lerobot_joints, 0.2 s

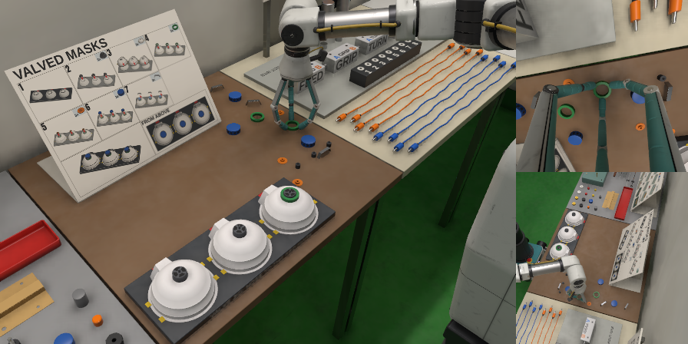R joints 70 48 -82 81 77 -80 -106, 641 -361 12, 0 0 -100, -76 65 0, 32, tips 0 -21 199, 19 12 199, -20 12 199. Torso joints 383. Base. Camera 11 396 719, 53 -53 -67, -71 -71 0
{"j1.pos": 70.1, "j2.pos": 47.7, "j3.pos": -82.0, "j4.pos": 80.8, "j5.pos": 76.6, "j6.pos": -80.1, "j7.pos": -106.1, "grip.pos": 18, "thumb_x.pos": 0.0, "thumb_y.pos": -20.7, "thumb_z.pos": 198.9, "index_x.pos": 19.5, "index_y.pos": 11.9, "index_z.pos": 199.0, "middle_x.pos": -19.6, "middle_y.pos": 12.2, "middle_z.pos": 198.9, "t1.pos": 382.9, "forward.pos": 0.0, "left.pos": 0.0, "turn_left.pos": 0.0}

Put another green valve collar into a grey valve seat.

{"j1.pos": 70.9, "j2.pos": 47.9, "j3.pos": -82.6, "j4.pos": 81.1, "j5.pos": 77.1, "j6.pos": -80.2, "j7.pos": -105.9, "grip.pos": 10, "thumb_x.pos": 0.0, "thumb_y.pos": -12.1, "thumb_z.pos": 196.2, "index_x.pos": 9.3, "index_y.pos": 4.6, "index_z.pos": 195.6, "middle_x.pos": -9.5, "middle_y.pos": 5.6, "middle_z.pos": 195.7, "t1.pos": 382.6, "forward.pos": 0.0, "left.pos": -0.1, "turn_left.pos": 0.0}
